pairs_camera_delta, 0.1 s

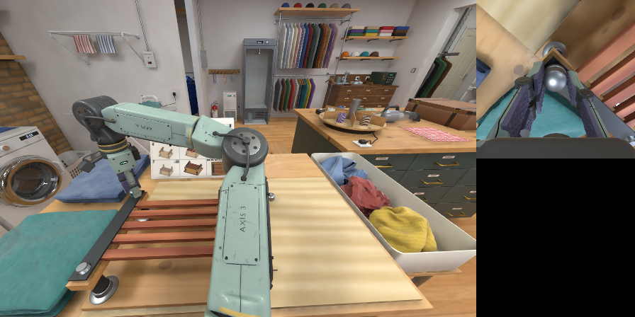R -334 99 509, 0 85 52, 72 36 -59, 29. Base. Camera 510, 0 -85 -52

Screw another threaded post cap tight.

position x=-1 y=+0 z=+0 rotation rx=+0.0 ry=+23.8 rz=+14.7 grip=-29
